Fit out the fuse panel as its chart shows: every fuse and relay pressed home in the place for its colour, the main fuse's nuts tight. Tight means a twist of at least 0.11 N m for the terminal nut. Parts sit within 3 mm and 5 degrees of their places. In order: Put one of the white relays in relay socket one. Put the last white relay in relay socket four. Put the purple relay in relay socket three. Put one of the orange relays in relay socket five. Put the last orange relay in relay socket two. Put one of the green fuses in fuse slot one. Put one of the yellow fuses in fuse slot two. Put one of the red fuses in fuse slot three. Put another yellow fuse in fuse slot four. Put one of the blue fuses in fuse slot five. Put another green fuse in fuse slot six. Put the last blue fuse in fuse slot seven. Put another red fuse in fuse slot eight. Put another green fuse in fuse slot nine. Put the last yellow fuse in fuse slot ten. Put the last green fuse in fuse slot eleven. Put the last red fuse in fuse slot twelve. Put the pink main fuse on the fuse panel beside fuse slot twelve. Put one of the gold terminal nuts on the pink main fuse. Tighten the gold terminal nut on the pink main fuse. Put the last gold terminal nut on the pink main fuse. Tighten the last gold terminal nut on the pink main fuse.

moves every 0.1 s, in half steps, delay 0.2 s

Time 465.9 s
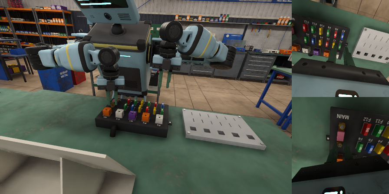C526 R467573381500600500597500524020e391526393 L524549381500600500598500483021e594517405

hold
R500500500500500500490
hold
hold
hold
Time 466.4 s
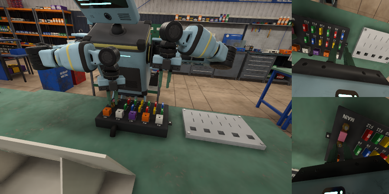C526 R467573381500600500592500538013e391526393 L524549381500600500598500483021e594517405

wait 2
R500500500500520500500
R500500500500540500500
R498500500500554500500
R498500500500562500500e496494501
R498500500500566500500
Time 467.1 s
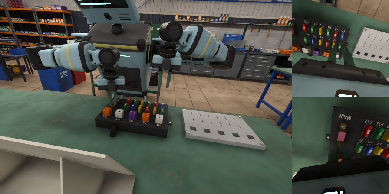C526 R467573380499600500598501520013e391526393 L524549381500600500598500483021e594517405

R498500500500566500500
R498500500500562500500
R498500502500556500500
R498500502500552500500
R498500502500546500500
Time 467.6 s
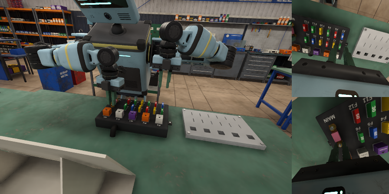C526 R466573380499600500593501462013e390525393 L524549381500600500598500483021e594517405

R500500502500528500500
hold
hold
R502498502500500500507
hold
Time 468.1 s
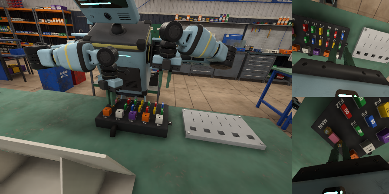C526 R465573381499600500579501439013e390525393 L524549381500600500598500483021e594517405

R500500500500496500500
R500500498500476500500
R500500498500454500500
R502500498500434500500
R504500497500420500500
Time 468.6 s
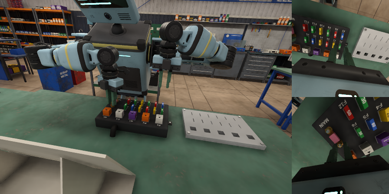C526 R466573381500600500586501448020e390525393 L524549381500600500598500483021e594517405

R504500499500416500500
R504502501500418500500
R504502501500428500500
R504502501500442500500
R502500500500466500500
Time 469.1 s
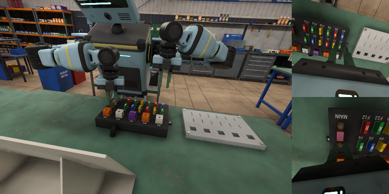C526 R467573381500600500598500518020e391525393 L524549381500600500598500483021e594517405

hold
hold
R500500500500500500490
hold
hold
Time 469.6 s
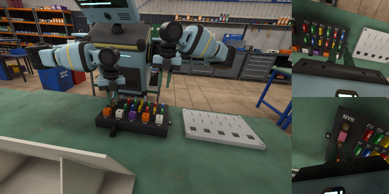C526 R467573381500600500592500538017e391526393 L524549381500600500598500483021e594517405

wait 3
R500500500500520500500
R498500500500540500500
R498500500500554500500
R498500500500562500500
R498500500500566500500
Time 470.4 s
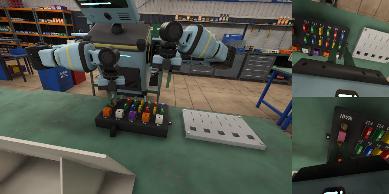C526 R467573381500600500597500525013e391526393 L524549381500600500598500483021e594517405

R498498500500566500500
R498498500500562498500
R498498500500558500500
R498498500500552500500
R498498500500544500500
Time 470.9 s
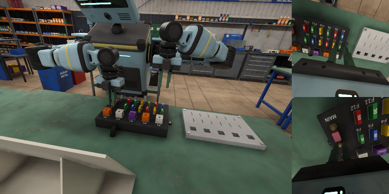C526 R466573380500600500594500467013e390526393 L524549381500600500598500483021e594517405

R500498500500528500500
R500498500
hold
hold
hold
